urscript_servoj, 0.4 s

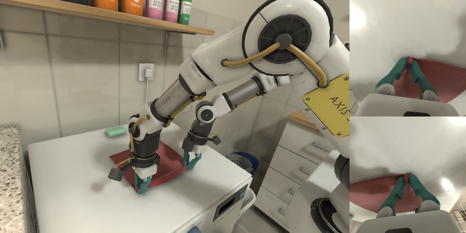R joints -27 58 21 74 -13 44 -44, 451 179 861, 0 18 -98, -100 0 0, 4. L joints 39 43 17 100 -18 39 -103, 448 366 861, 1 0 -100, 100 -1 1, 4. Torso joints 653. Camera 117 573 1256, 68 -61 -40, -62 -77 12
servoj([-0.4630, 1.0060, 0.3586, 1.2956, -0.2335, 0.7688, -0.7681]) # right
rq_move(242) # right
servoj([0.6865, 0.7581, 0.2925, 1.7417, -0.3207, 0.6776, -1.8039]) # left
rq_move(241) # left
set_torso([0.653])

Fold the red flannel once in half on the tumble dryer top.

servoj([-0.4539, 0.9614, 0.3645, 1.2930, -0.2312, 0.8006, -0.7726]) # right
rq_move(255) # right
servoj([0.6844, 0.7138, 0.3074, 1.7247, -0.3043, 0.7286, -1.7976]) # left
rq_move(255) # left
